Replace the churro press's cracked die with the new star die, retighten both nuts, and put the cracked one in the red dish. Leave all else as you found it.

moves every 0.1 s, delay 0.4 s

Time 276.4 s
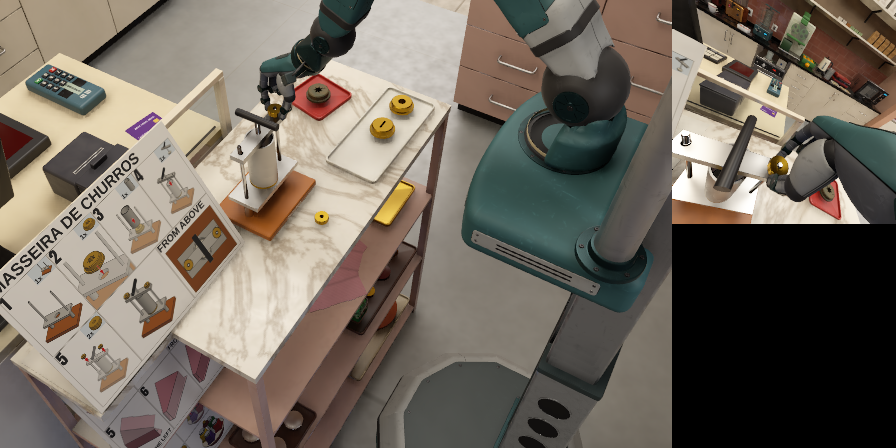C552 R474730503487598485434503575012t515528624i519565625m507545563e536600470

hold
R500499500498504502500
R501499500496508505500
R502500500495511508500
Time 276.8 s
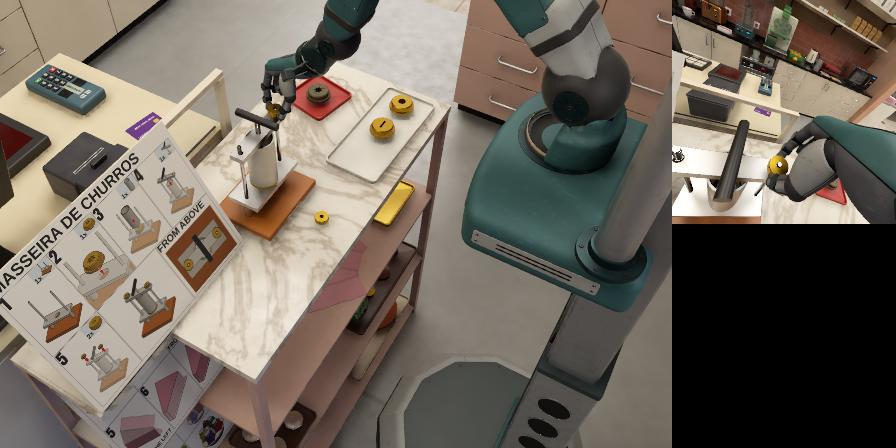C552 R474730503480596481442504582012t516528624i519565625m507545563e536600471

R502500500495512510500t506525491
R503500500495513511500
R503500500495513512500
R503500500495512512500
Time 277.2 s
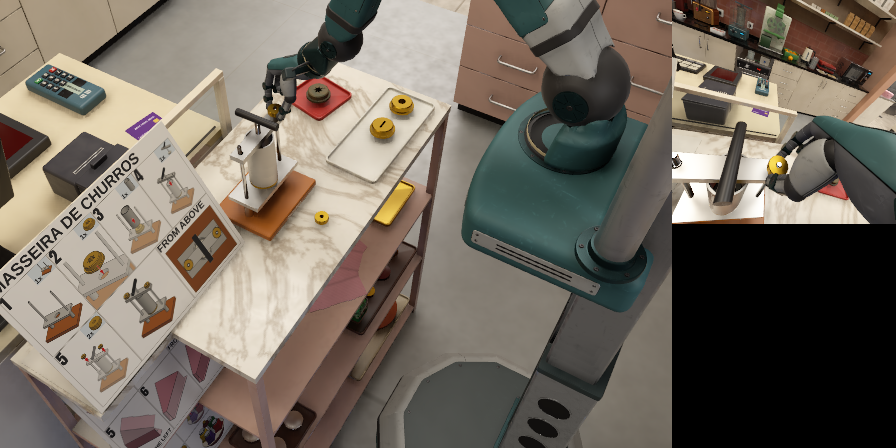C552 R474730503475595480447504585012t516528624i519565625m507545563e536600471

R503500499495511513500
R503500499496510512500
R503500500496509511500
R502500500497507510500
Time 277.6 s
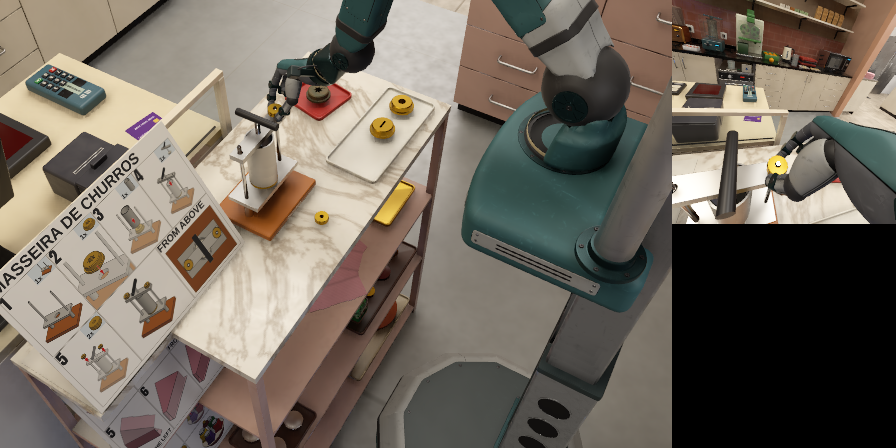C552 R474730503458588479462503592012t517528624i519565625m507545563e535601472

R502500500498505509500t507525491
R502499500499503505500
R501499500
hold
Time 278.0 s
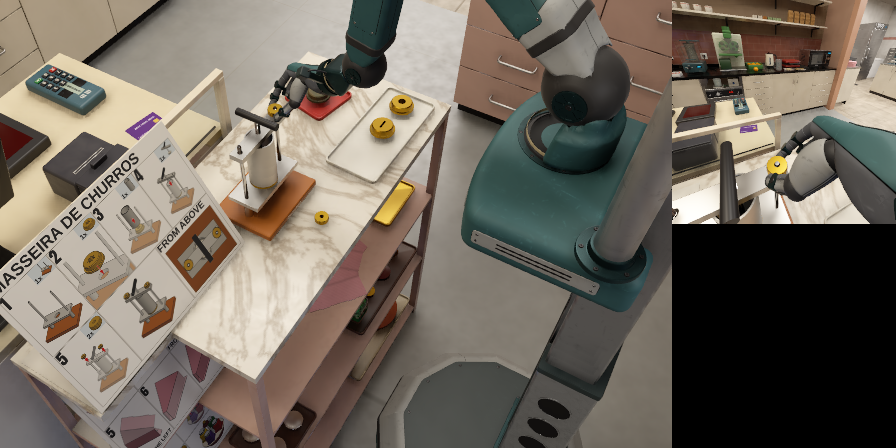C552 R474730503441578481475504597012t517528624i519565625m507545563e533604474

hold
Rt503513497i500486496
Rt499500500i500499500
Rt500498500i500502500
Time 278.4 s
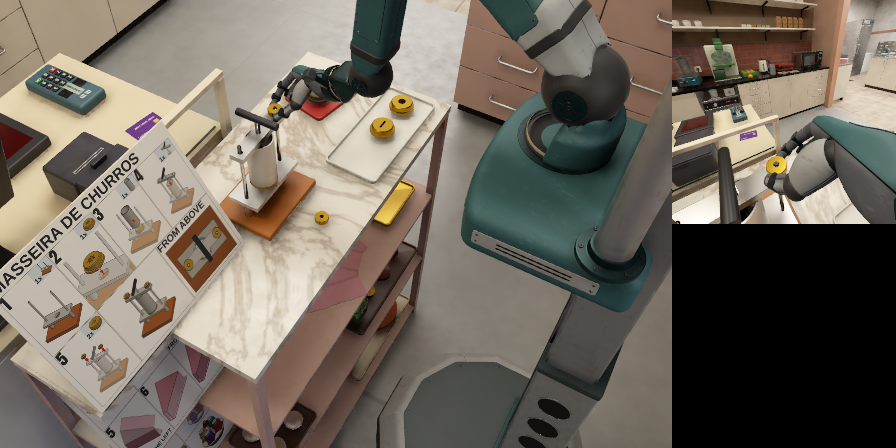C552 R474730503434573483479504598012t518528624i519565625m507545563e532607475

Rt501496500i501504500
Rt500491500i500509500m500499503
Rt498492500i498510500m500499507
Rt497495500i497506500m500498507
Rm499499507
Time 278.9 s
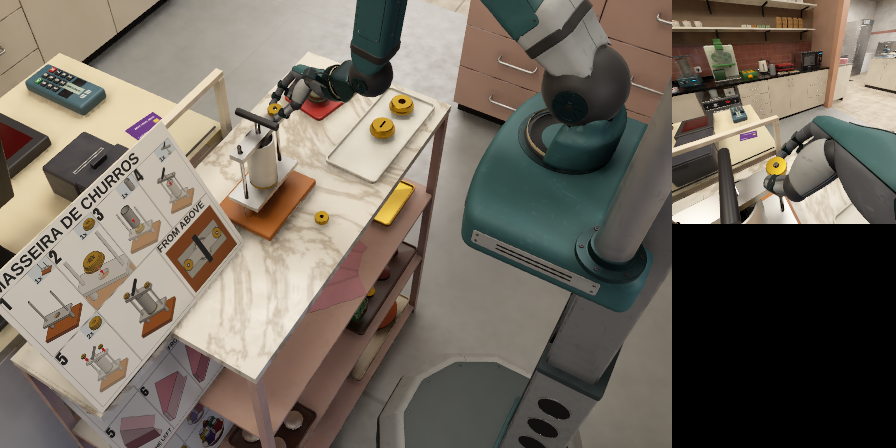C552 R474730503434573483479503598015t518525624i519567626m507545563e532606475

R500500500500500499500i498500500m499500505
R500500500501498497500
R499499500501497495500
R499498500501496494500
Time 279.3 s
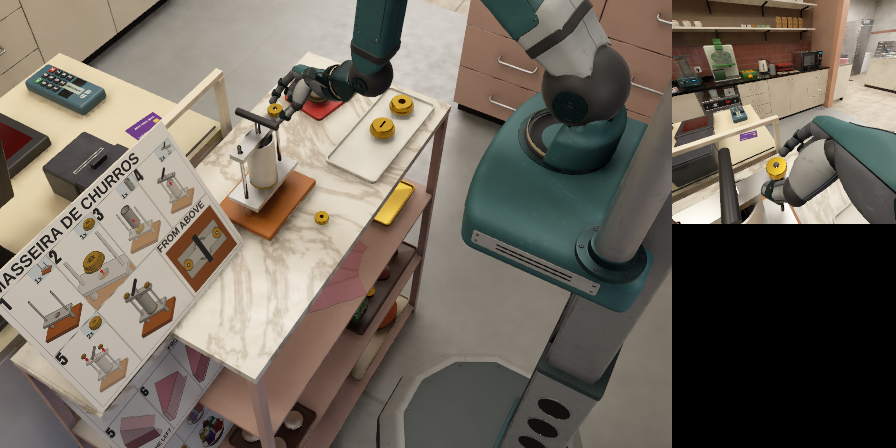C552 R474730503434573483479504598027t516518624i517576626m507543570e532606475

R499499500502496493500
R498499501502495493500
R498499501502494492500
R498499500503493491500
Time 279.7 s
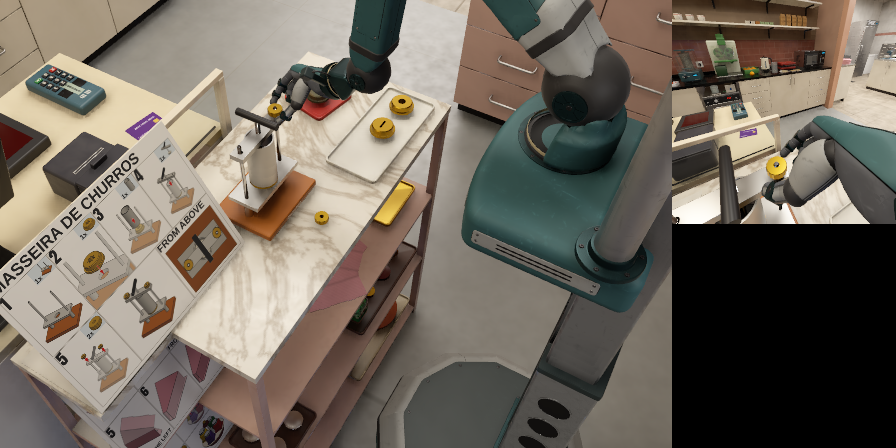C552 R474730503438576482477504597027t515518624i515576626m506544574e532605474

R498499500503492491500
R498498500504491491500m500500501
R498498500504490490500
R498499500504490490500
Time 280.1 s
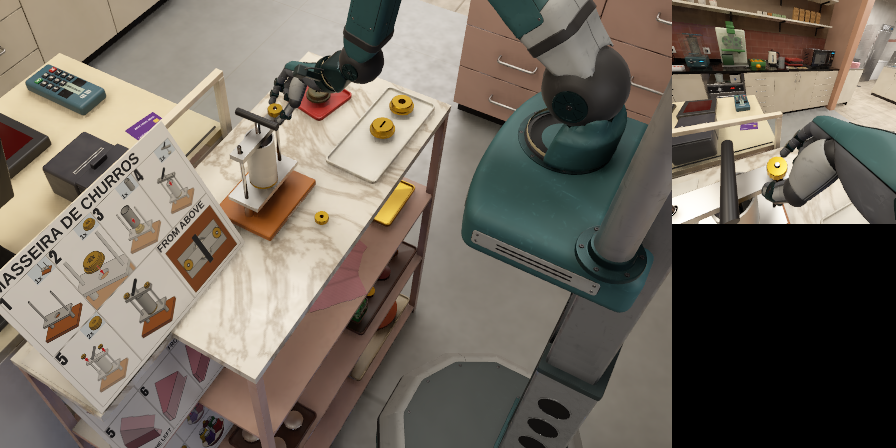C552 R474730503448583480470504595027t515518624i515576626m506544574e534603473

R498499500505489491500
R498499500505488491500
R498499500506487490500
R498499500506486490500
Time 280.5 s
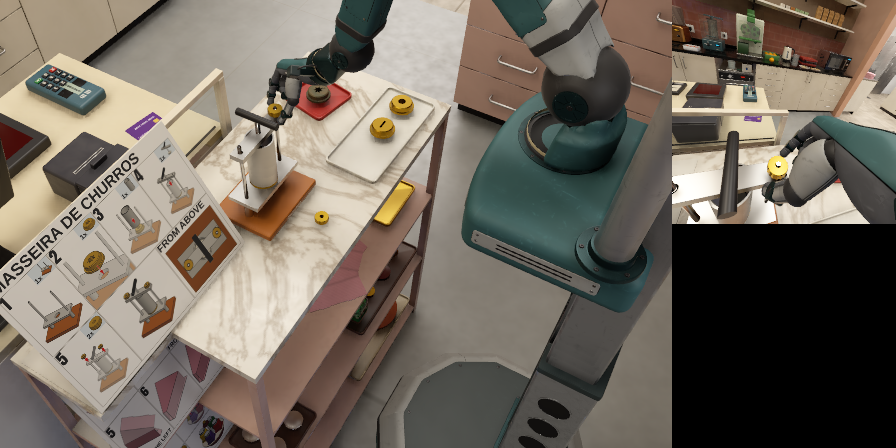C552 R474730503462590479458504591027t515518624i515576626m506544574e535601472

R498499499507486491500
R498499499507485492500
R498500499507485492500
R498500499508484492500
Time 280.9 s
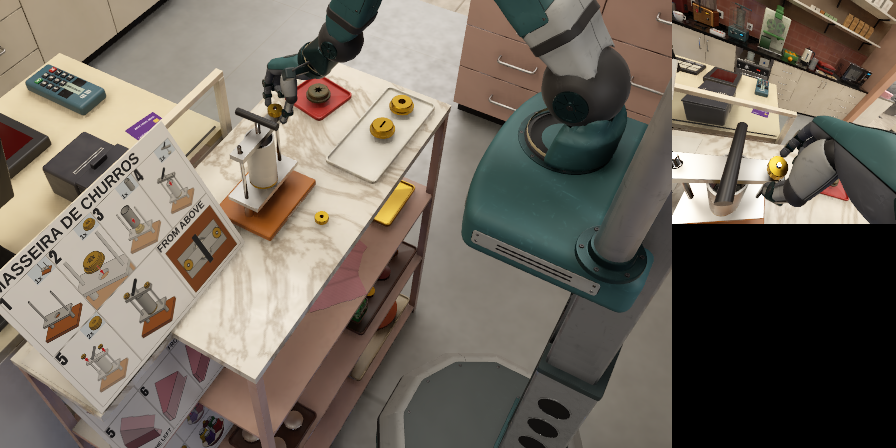C552 R474730503478596481443503582027t515518624i515576626m506544574e536600471

R498500498508484493500
R498500497508484494500
R498500498508484494500
R499500498508485495500
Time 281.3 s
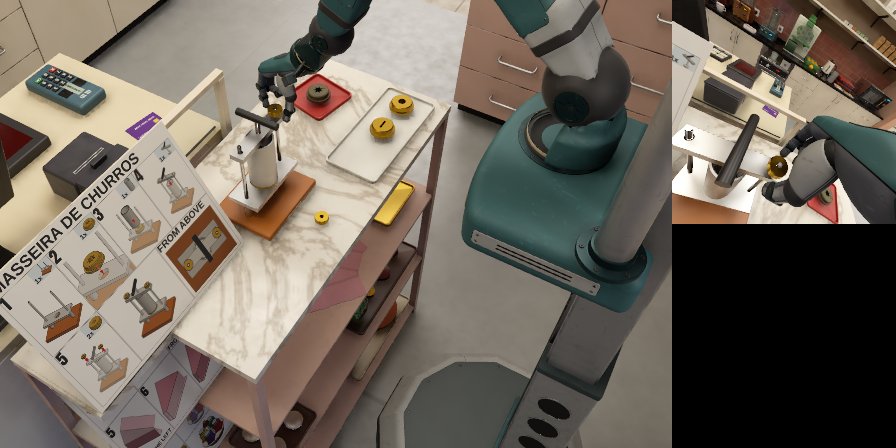C552 R474730503493599488428503569027t515518624i515576626m506544574e536599470

R500500498508486496500
R500500498508487496500
R500500498507488497500
R499500498507489497500
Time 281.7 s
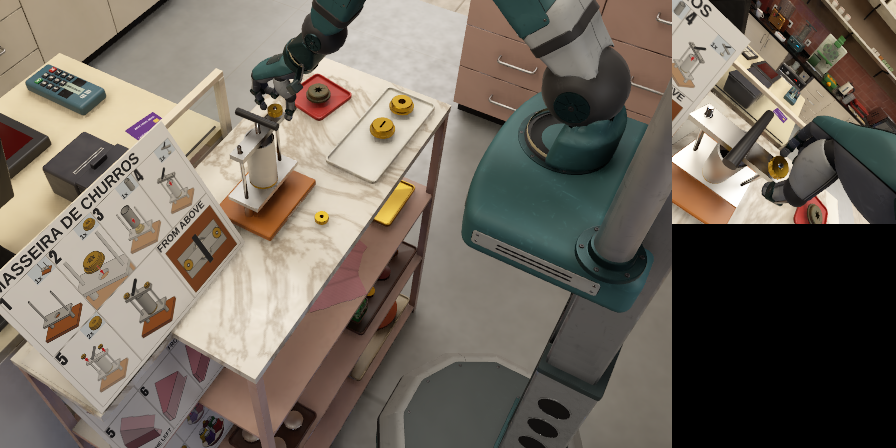C552 R473730503504600499414504551027t515518624i515576626m506544574e535599469

R499500499506490498500
R500500499506491498500
R500500499504494499500
hold
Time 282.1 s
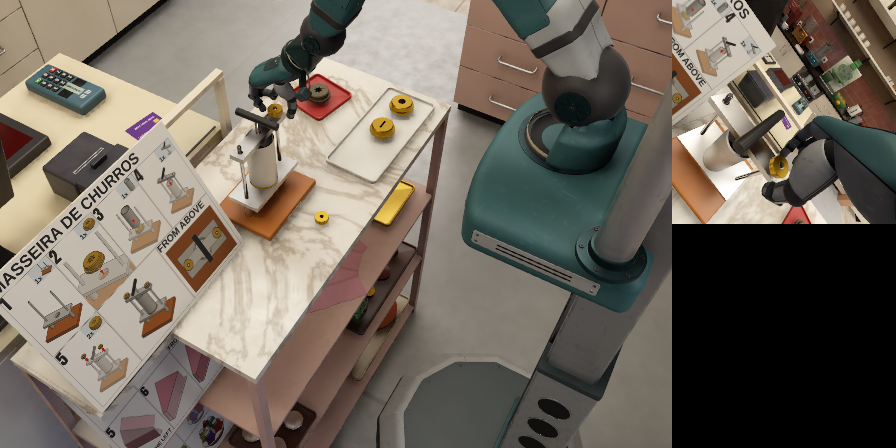C552 R474730503508599511406503535027t515518624i515576626m506544574e535599468

hold
R500500500500500500500
hold
hold
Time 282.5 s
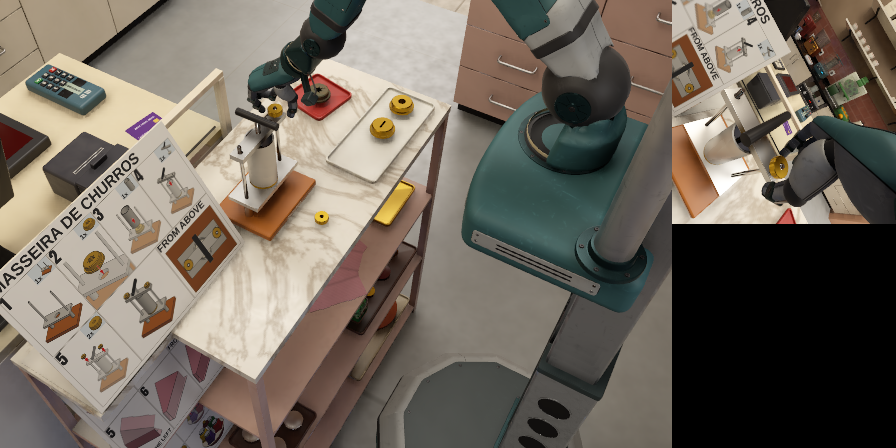C552 R473730503508598519403503525027t515518624i515576626m506544574e534599468

R501496500498503501500
R501491501496507502500
R502487501494509503500
R504486500494511503500t500499500i500501500
R508485498493513505500
R512485495492514506500
R520487490493513505500
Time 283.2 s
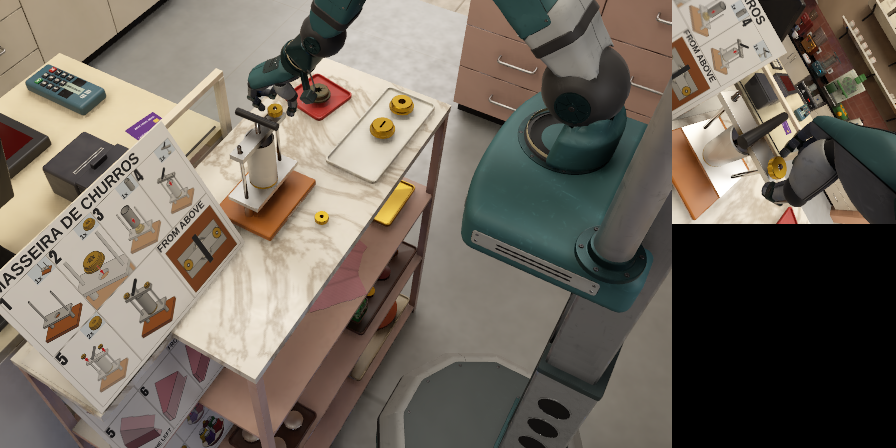C552 R473728503508598516404503529027t515518624i515576626m506544574e535598467

R525491485494510504500
R528501480
R528511478
R526520478500499500500
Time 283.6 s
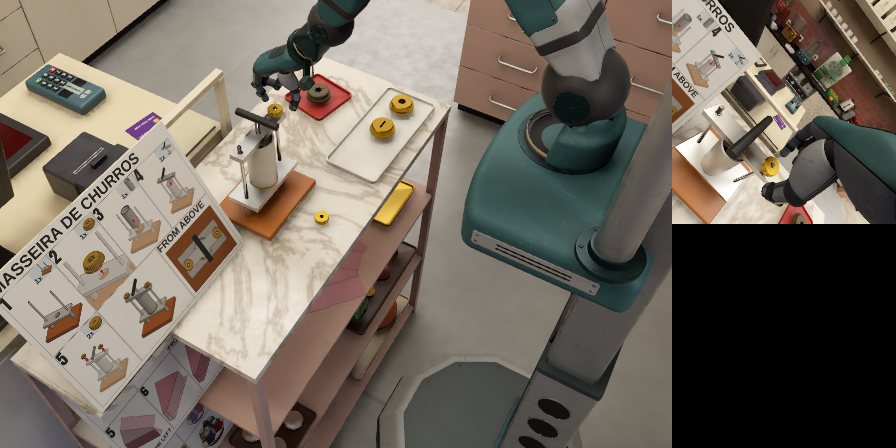C552 R476722501503600505411500545028t515517624i515577626m506544574e540593465

R523524479500498500500
R516528480500497499500
R510531481500497499500
R505534482500497500500
